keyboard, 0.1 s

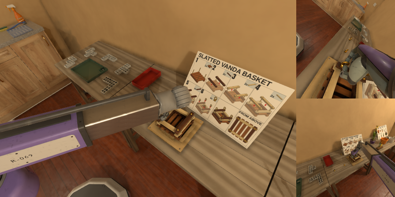R -27 604 438, 0 100 0, -68 0 73, 0, tips 17 35 104, 19 58 104, 6 36 87, -9 31 78, -18 32 70. Base. Camera 1485, -10 73 68, 99 14 0

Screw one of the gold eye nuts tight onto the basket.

> s1 e12 thumb 1 0 -2 index 1 -5 -2 little 1 0 0
